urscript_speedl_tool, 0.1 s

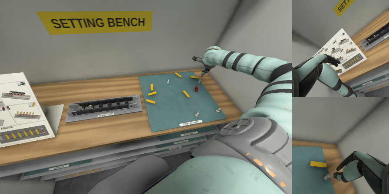R 403 461 572, 0 100 0, 74 0 68, 1, tips 13 29 105, 13 49 105, 6 36 62. L -436 276 7, 0 100 -1, 49 -1 -87, 81, tips 13 10 103, 18 -89 104, 3 -90 105. Base. Head -29 47. Camera 540, 3 78 62, 100 -4 0

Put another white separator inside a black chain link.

speedl(in_tool([-0.003, -0.004, 0.043, 0.00, 0.00, 0.00]), a=5) # right
rq_move(248) # right
set_thumb([0.000, -0.020, -0.005]) # right
set_index([-0.005, 0.025, 0.000]) # right
set_middle([0.000, 0.000, 0.000]) # right
speedl(in_tool([0.000, 0.000, 0.000, 0.00, 0.00, 0.00]), a=5) # left
rq_move(0) # left
set_thumb([0.000, 0.000, 0.000]) # left
set_index([0.000, 0.000, 0.000]) # left
set_middle([0.000, 0.000, 0.000]) # left
set_base([0.000, 0.000, 0.00])
set_head([0.00, 0.00])
